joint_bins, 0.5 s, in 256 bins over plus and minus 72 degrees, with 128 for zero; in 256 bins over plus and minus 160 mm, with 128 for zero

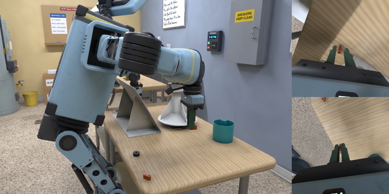R joints 97 94 -91 131 -99 78 47, 313 -427 189, 0 0 -100, 16 99 0, 8. L joints 96 76 -113 109 72 -56 -116, 360 430 40, 0 0 -100, 41 -91 0, 25. Torso joints 450. Base. Camera -125 -1123 494, 34 91 -24, 94 -35 -1

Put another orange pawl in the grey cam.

146 107 140 132 146 152 121 0 128 128 128 128 128 128 128 57 127 128 128 128
